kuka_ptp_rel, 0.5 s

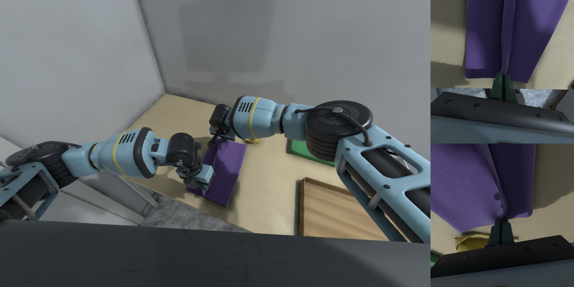R joints 108 0 -114 60 -104 64 -92, 621 -21 32, 33 -11 -94, 32 95 0, 3. L joints 87 32 -85 116 -107 78 -117, 371 54 54, -8 -24 -97, -31 -92 26, 4. Torso joints 437. Base. Head 3 52. Camera 172 4 562, 62 3 -78, 5 -100 0

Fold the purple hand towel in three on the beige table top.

R: PTP_REL {A1 -0.04, A2 -4.13, A3 -0.28, A4 -4.72, A5 0.79, A6 2.99, A7 -1.66}
R: GRIP(2.4)
L: PTP_REL {A1 -0.36, A2 1.56, A3 -0.03, A4 -0.01, A5 0.08, A6 -0.59, A7 -1.51}
L: GRIP(0.0)
